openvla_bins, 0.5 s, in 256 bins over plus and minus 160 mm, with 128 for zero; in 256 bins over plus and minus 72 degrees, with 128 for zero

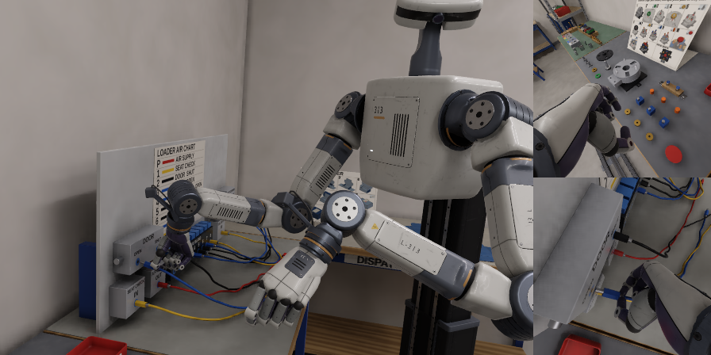R -280 243 1079, -49 86 -16, 23 31 92, 0, tips 17 37 107, 19 52 108, 6 45 62, -10 43 55, -22 42 50. L -9 236 701, -37 87 33, 52 -10 85, 18, tips 17 -24 106, 17 -70 107, 6 -44 74, -10 -40 66, -22 -39 60. Base. Camera 574, 7 -98 -16

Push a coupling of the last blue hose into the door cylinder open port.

125 128 126 128 128 128 0 128 128 128 128 128 128 128 128 128 128 128 128 128 128 128 128 128 128 128 128 128 49 128 128 128 128 128 128 128 128 128 128 128 128 128 128 128 128 128 128
